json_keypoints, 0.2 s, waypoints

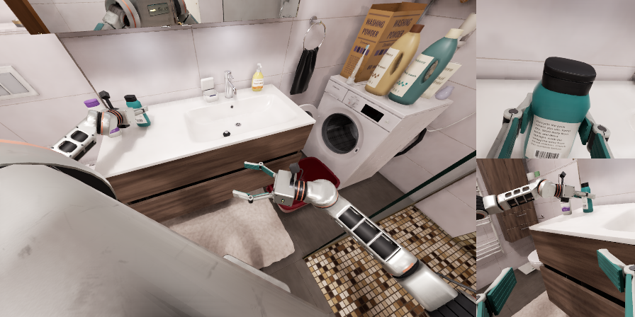R 420 150 894, -10 99 -11, 100 10 0, 116. L 570 783 929, 84 41 -35, 44 -90 0, 57. Head 24 49. Camera 122 32 1364, 60 27 -75, 41 -91 0
{"right": {"points": [431.2, 31.8, 907.4, 352.0, 143.9, 894.6, 487.1, 157.1, 894.3]}, "left": {"points": [469.3, 733.9, 971.0, 587.2, 748.1, 928.7, 553.6, 817.5, 928.6]}, "head": [0.420, 0.848]}

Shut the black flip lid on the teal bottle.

{"right": {"points": [431.6, 32.0, 907.4, 352.0, 143.8, 894.6, 487.0, 157.5, 894.2]}, "left": {"points": [469.6, 735.5, 962.2, 585.1, 755.4, 919.9, 555.1, 815.7, 919.9]}}
